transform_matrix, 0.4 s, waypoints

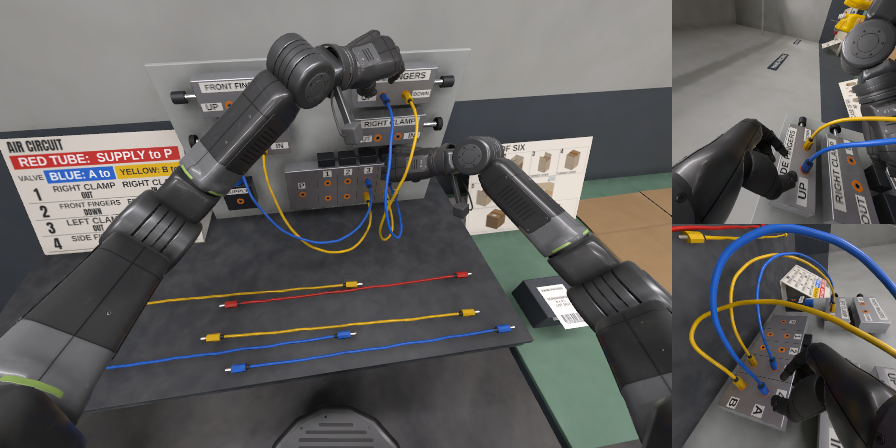R 630 -149 179, 72 5 -69, -7 100 1, 13, tips 15 27 125, 15 67 125, 7 43 74, -10 40 66, -22 39 60. L 628 -90 401, 76 -21 -62, -18 85 -50, 13, tips 16 -27 124, 15 -67 125, 6 -43 74, -10 -40 66, -21 -39 59. Base. Head 0 48. Camera 73 -1 620, 67 0 -75, 0 -100 0
right matrix: -0.687 -0.068 0.723 0.630 -0.043 0.998 0.054 -0.149 -0.725 0.006 -0.689 0.179; gripper: 0.013; thumb: 0.015 0.027 0.125; index: 0.015 0.067 0.125; middle: 0.007 0.043 0.074; ring: -0.010 0.040 0.066; little: -0.022 0.039 0.060
left matrix: -0.629 -0.183 0.755 0.628 -0.493 0.845 -0.206 -0.090 -0.601 -0.502 -0.622 0.401; gripper: 0.013; thumb: 0.016 -0.027 0.124; index: 0.015 -0.067 0.125; middle: 0.006 -0.043 0.074; ring: -0.010 -0.040 0.066; little: -0.021 -0.039 0.059
base: 0.000 0.000 0.000
head: 0.000 0.838

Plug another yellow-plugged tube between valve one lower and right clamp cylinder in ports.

right matrix: -0.693 -0.070 0.717 0.627 -0.044 0.998 0.055 -0.151 -0.719 0.006 -0.695 0.179; thumb: 0.015 0.028 0.124; index: 0.015 0.065 0.125; little: -0.021 0.039 0.060
left matrix: -0.620 -0.214 0.755 0.620 -0.507 0.844 -0.177 -0.085 -0.599 -0.492 -0.632 0.397; gripper: 0.014; thumb: 0.015 -0.027 0.124; index: 0.015 -0.066 0.125; middle: 0.006 -0.044 0.074; little: -0.022 -0.040 0.059
base: 0.001 0.000 0.001
